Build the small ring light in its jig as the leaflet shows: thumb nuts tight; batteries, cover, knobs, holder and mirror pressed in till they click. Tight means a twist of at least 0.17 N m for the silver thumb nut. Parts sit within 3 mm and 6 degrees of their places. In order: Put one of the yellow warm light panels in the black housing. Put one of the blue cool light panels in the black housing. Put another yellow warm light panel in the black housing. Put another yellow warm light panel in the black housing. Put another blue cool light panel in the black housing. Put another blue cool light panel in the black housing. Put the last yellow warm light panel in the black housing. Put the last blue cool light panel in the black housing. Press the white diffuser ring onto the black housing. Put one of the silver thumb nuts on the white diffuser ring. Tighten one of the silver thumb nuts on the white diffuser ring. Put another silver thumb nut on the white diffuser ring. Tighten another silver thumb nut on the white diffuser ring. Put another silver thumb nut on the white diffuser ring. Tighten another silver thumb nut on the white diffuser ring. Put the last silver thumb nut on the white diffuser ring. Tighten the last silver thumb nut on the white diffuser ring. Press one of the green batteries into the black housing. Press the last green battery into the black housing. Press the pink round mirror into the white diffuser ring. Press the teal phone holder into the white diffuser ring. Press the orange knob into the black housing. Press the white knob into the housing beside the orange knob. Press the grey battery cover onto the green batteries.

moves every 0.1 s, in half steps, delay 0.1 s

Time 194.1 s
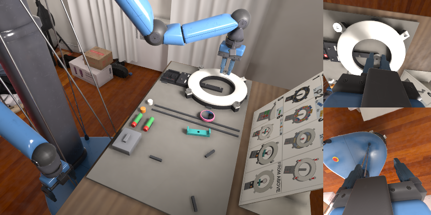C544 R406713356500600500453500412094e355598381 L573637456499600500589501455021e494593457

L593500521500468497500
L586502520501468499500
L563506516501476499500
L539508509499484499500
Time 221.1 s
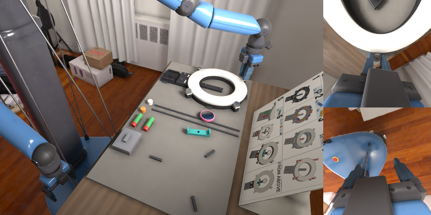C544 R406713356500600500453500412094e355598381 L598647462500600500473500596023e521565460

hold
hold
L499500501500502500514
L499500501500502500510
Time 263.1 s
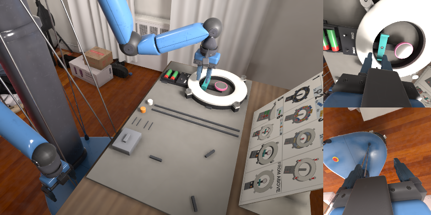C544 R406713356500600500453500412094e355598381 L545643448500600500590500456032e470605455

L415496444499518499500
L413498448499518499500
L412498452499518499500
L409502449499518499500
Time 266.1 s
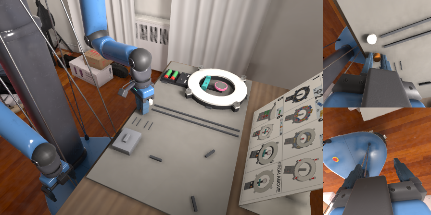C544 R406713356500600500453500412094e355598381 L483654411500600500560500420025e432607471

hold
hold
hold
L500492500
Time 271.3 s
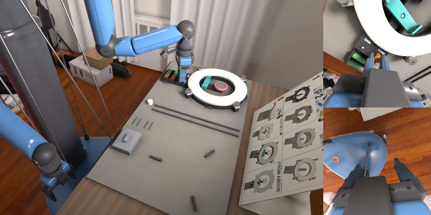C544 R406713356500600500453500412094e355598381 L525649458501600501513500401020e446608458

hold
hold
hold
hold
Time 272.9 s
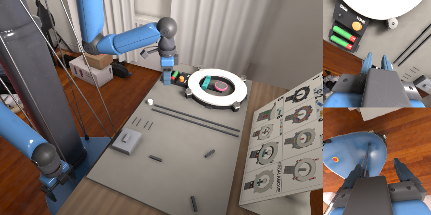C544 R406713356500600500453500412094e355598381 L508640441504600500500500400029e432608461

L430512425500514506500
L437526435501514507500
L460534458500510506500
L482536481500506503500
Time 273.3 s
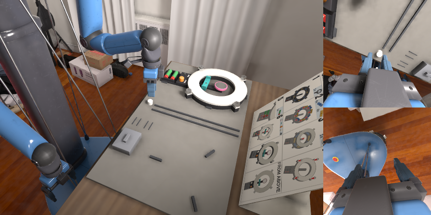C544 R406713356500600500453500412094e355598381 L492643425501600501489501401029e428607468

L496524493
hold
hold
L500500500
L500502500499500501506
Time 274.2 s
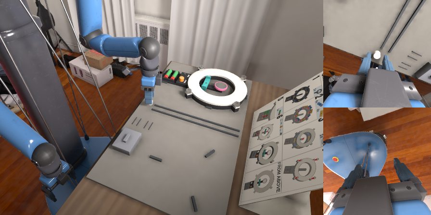C544 R406713356500600500453500412094e355598381 L490651423499600500487500401035e427606470

L500514500
L500504500
hold
L500498500499500499465
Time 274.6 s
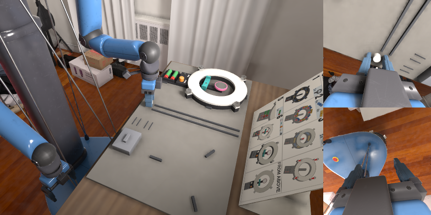C544 R406713356500600500453500412094e355598381 L490654423499600500487500401035e427606470

hold
L500500500
hold
hold
hold
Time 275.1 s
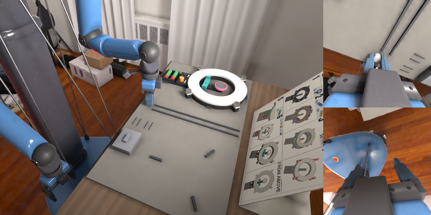C544 R406713356500600500453500412094e355598381 L490654423500600500487499401020e427606470

L500492500
L501480501
L504464504
L510452510
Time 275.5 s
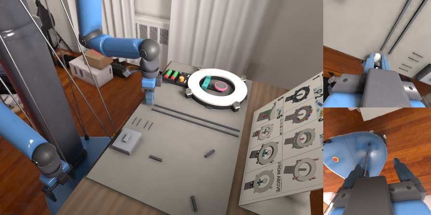C544 R406713356500600500453500412094e355598381 L490651423500600499487499401020e427606470

L526452527501500499500
L545460549500500497500
L558478569
L568494582501500499500
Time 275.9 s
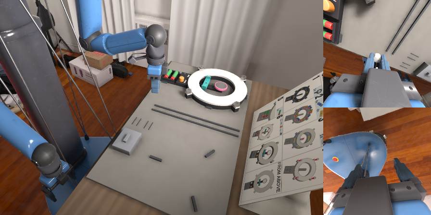C544 R406713356500600500453500412094e355598381 L498641431501600498487499401020e428607466

L571502587
L571500587503500497500
L571498584504500496500
L571500584
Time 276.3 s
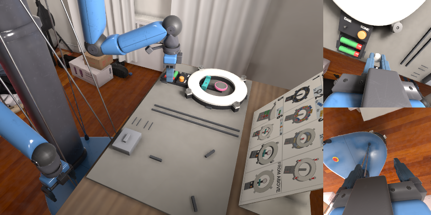C544 R406713356500600500453500412094e355598381 L511641447502600498487499401020e435608459

L570500583
L565502576501500501500
L549512556501500504500
L528518534501500504500
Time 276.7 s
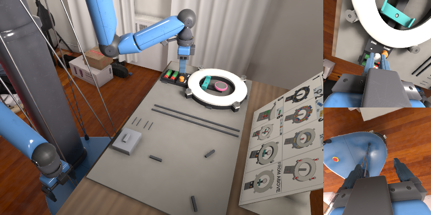C544 R406713356500600500453500412094e355598381 L527642466501600499487500401020e449608458

L513512516
hold
hold
L501508499
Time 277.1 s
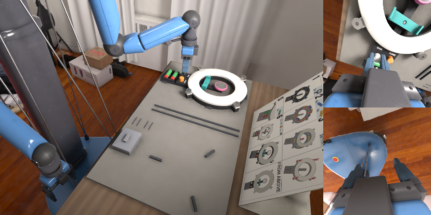C544 R406713356500600500453500412094e355598381 L530644470500600500487500401020e454608459

L501516499
L501516499
L501512499
L499510499
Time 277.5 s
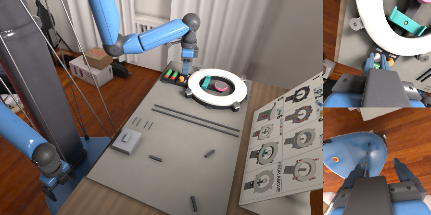C544 R406713356500600500453500412094e355598381 L530646469500600500487500401020e453608459

L497512500
hold
hold
L497504500
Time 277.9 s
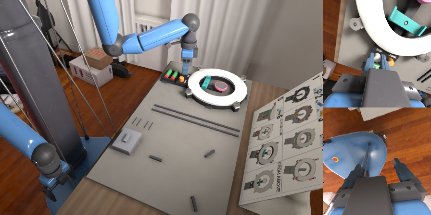C544 R406713356500600500453500412094e355598381 L530647469501600500487500401020e453608459

L500492500
L500488500
L499494501
L500502503
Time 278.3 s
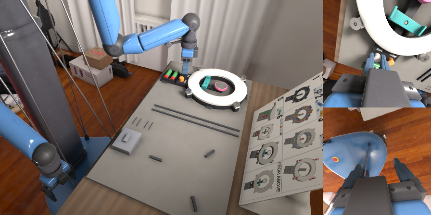C544 R406713356500600500453500412094e355598381 L530646469500600500487500401020e453608459

L501508501
L500510500
L500510500
hold
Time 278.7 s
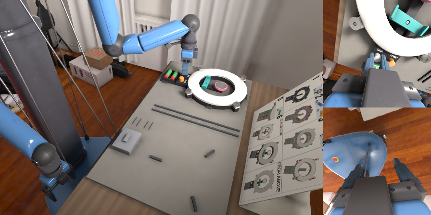C544 R406713356500600500453500412094e355598381 L530648470500600500487500401020e453608459

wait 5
L501498501
hold
hold
L501506501
L500514500
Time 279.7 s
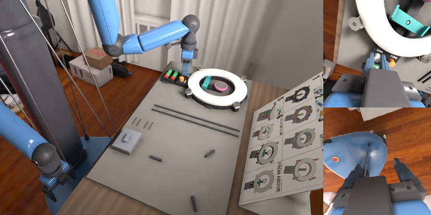C544 R406713356500600500453500412094e355598381 L530648470500600500487500401020e453608459

L500516500
L501516501
hold
L501514501
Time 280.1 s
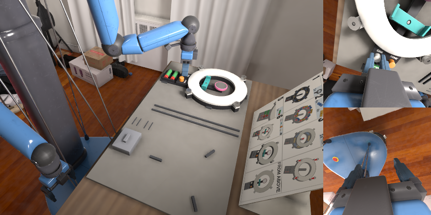C544 R406713356500600500453500412094e355598381 L530649470501600500487500401020e453608459

L501508501
L501502501
L501498501
L501494501
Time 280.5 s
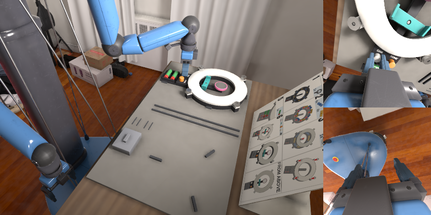C544 R406713356500600500453500412094e355598381 L530649470500600500487500401020e453608459

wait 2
L500498500
L500500500500500500515
L500500500500500500509
hold
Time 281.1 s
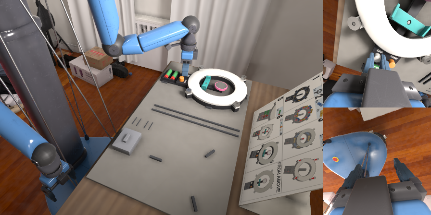C544 R406713356500600500453500412094e355598381 L530649470500600500487500401020e452608459

hold
hold
hold
hold
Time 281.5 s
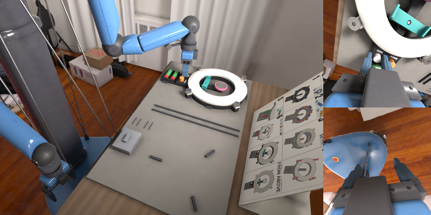C544 R406713356500600500453500412094e355598381 L530649470500600500487500401029e453608459

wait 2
L500486500
L499472499500502500500
L494462491500508497500
L486460477500516494495
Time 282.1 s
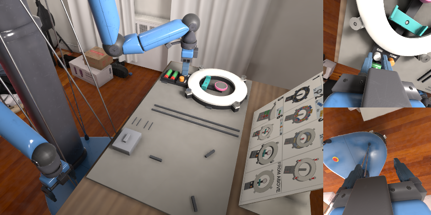C544 R406713356500600500453500412094e355598381 L530647470500600500486500401029e453608459

L474472456502526493500
L463488439500534494500
L457496430500536497500
L459498429500536500500
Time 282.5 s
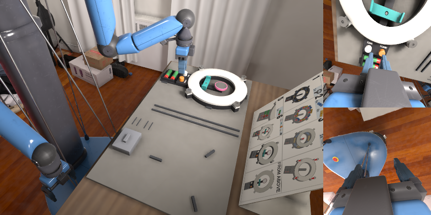C544 R406713356500600500453500412094e355598381 L524640461505600500468502405024e446608458

L463500430500536503500
L461500432500536503500
L460500430499536501500
L457502430499538501500
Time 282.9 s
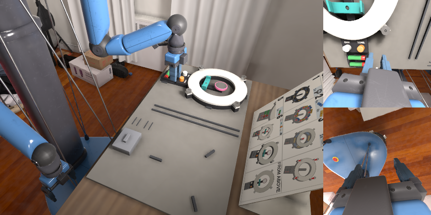C544 R406713356500600500453500412094e355598381 L516640445504600500443503418024e439608458

L457502430500538500500
L457500427500536500500
L459500426499536501500
L460502427499536501500
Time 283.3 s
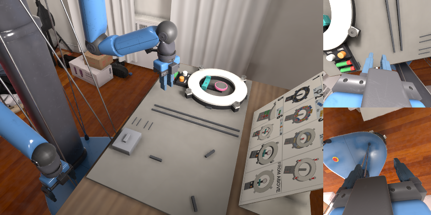C544 R406713356500600500453500412094e355598381 L506640429504600499423503437024e435608461

L460500427499536501500
L460500427499538501500
L461500429499538501500
L463500430499536501500
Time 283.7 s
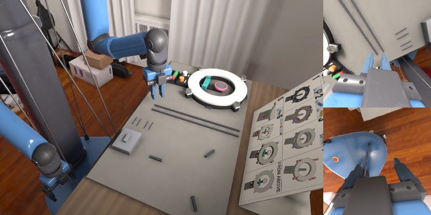C544 R406713356500600500453500412094e355598381 L497640414503600498408503461024e437608463

L463500430497536500500
L460500430497536500500
L457500430499536499500
L457498427499538499500
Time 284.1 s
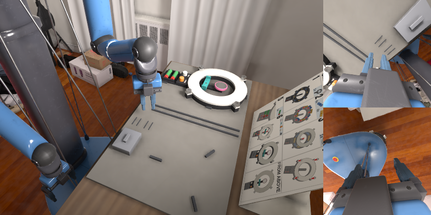C544 R406713356500600500453500412094e355598381 L490640400503600497401503485024e441608460

L460498427499538501500
L461498426501536501500
L460502427503536503500
L461506432503534503500
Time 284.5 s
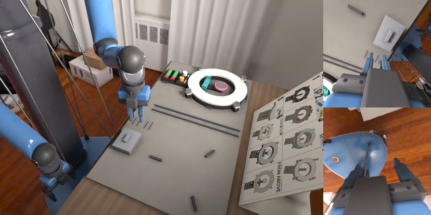C544 R406713356500600500453500412094e355598381 L479640383503600497401503517024e446608453

L471516447504528501500
L482522467506520503500
L492514486503510503500
hold
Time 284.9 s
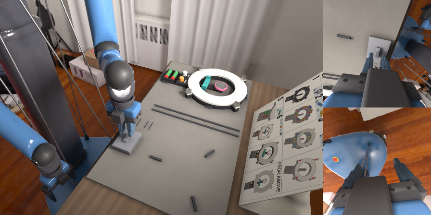C544 R406713356500600500453500412094e355598381 L473643371501600500407500537024e448607444

hold
L500512500
L500522500
L500526503
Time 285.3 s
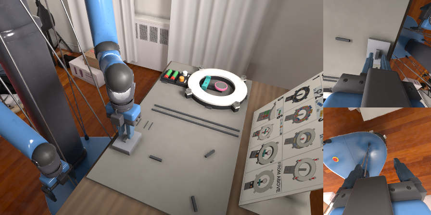C544 R406713356500600500453500412094e355598381 L473644370500600500408500538024e448607443

L500522503
L500512500
hold
L500500500
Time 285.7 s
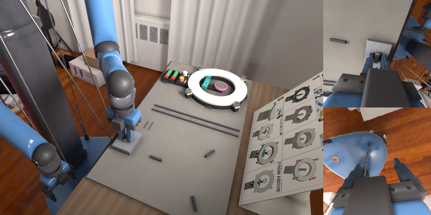C544 R406713356500600500453500412094e355598381 L473649371500600500408500538024e448608445

L500500500500500500476
hold
hold
hold
hold
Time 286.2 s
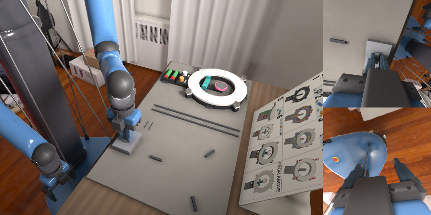C544 R406713356500600500453500412094e355598381 L473649371500600500408500538012e448607445

hold
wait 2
L500492503
L500480503
L501464504497500500500
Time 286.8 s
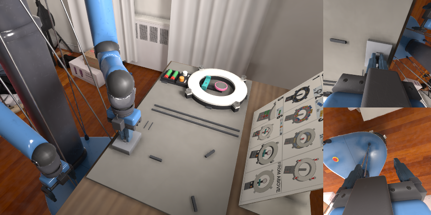C544 R406713356500600500453500412094e355598381 L473649371500600500408500538011e448608445

L504452510494500497500
L514452531490500496500
L525460554486500494500
L536478580492500494500
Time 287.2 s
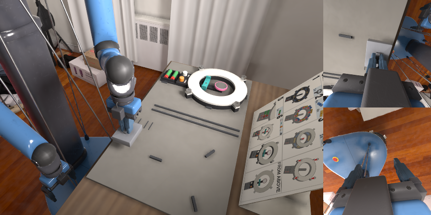C544 R406713356500600500453500412094e355598381 L474639374502600496408503538011e447608448

L542494595
L544500600503500497500
L544498600506500497500
L542500601506500497500
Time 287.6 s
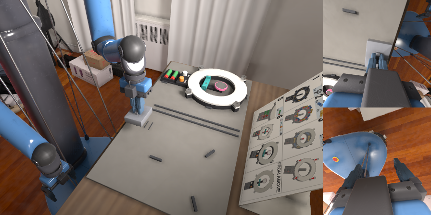C544 R406713356500600500453500412094e355598381 L483636394504600491408507538011e441608462

L542502601506500497500
L541502602506500497500
L541502602506500497500
L541500602506500497500
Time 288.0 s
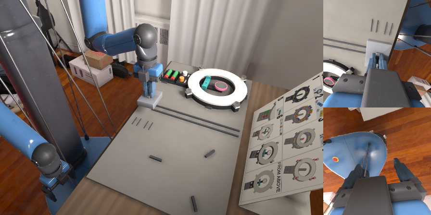C544 R406713356500600500453500412094e355598381 L492636416505600494408507538011e432607467

L540500604
L542498601507500499500
L544498600
L544500600506500497500
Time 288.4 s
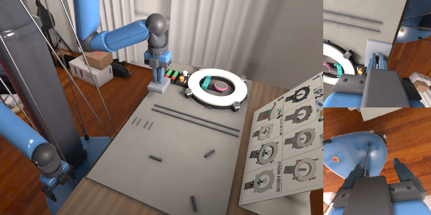C544 R406713356500600500453500412094e355598381 L500636438506600497408507539011e426607463

L541502600506498497500
L540506598507498499500
L535510591506500500500
L526518564504500504500
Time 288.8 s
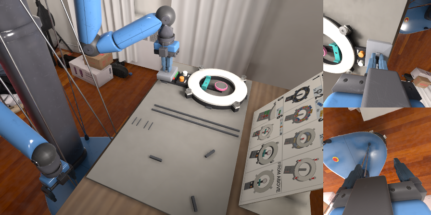C544 R406713356500600500453500412094e355598381 L509636460508600500408507538011e431608457

L516524537501500507500
L508518517500500506500
hold
hold
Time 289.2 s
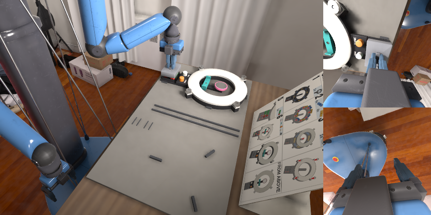C544 R406713356500600500453500412094e355598381 L513640470504600500408503538011e437608456

hold
hold
L503508500500500503500
L506516503497500506500
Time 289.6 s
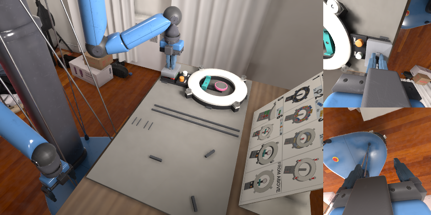C544 R406713356500600500453500412094e355598381 L513640470504600501408503538011e437608456

L506514503
L501510501499500504500
L500512500
L501512501
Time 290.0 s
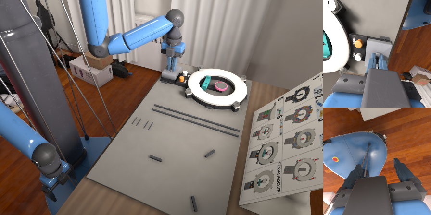C544 R406713356500600500453500412094e355598381 L514644470500600499408501538011e439608457

L501512501
L499510501
L500506500
L500502500
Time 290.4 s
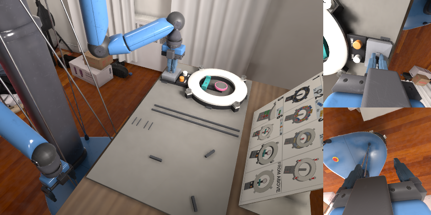C544 R406713356500600500453500412094e355598381 L514646470500600499408500538011e438608457

hold
hold
L500506500
L500512500
L500514500
